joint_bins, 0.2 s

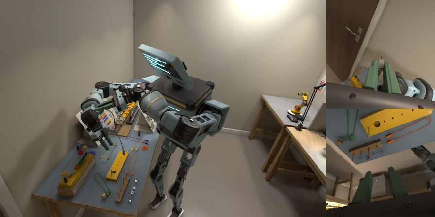R joints 107 46 -94 95 119 -73 -72, 471 -157 251, -21 48 -85, -91 -42 -2, 32. L joints 121 8 -78 104 41 -73 -93, 510 -133 539, 81 -48 -33, -42 -87 24, 11. Torso joints 475. Base. Camera 914 578 995, -68 -54 -49, -65 75 8

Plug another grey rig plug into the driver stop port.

127 128 128 128 129 128 129 74 128 128 128 128 128 128 128 0 128 128 128 128
